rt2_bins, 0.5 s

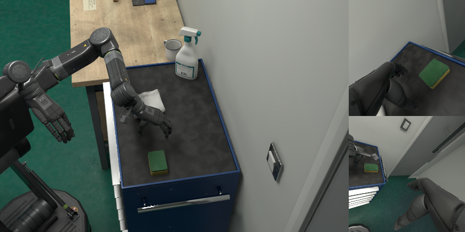R 365 58 315, 0 0 -100, 100 0 0, 96, tips 15 -12 123, 21 106 124, 4 106 125, -13 107 122, -28 104 102. L 523 362 88, 4 -1 -100, -87 -50 -3, 88, tips 15 5 124, 21 -97 126, 4 -98 125, -13 -98 122, -28 -99 105. Camera 1183 -471 1377, -38 55 -74, 82 57 1

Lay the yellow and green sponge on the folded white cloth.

0 129 128 128 128 128 128 0 128 128 128 128 128 128 128 128 128 128 128 128 128 128 128 172 83 104 130 136 169 23 128 128 128 128 128 128 128 128 128 128 128 128 128 128 128
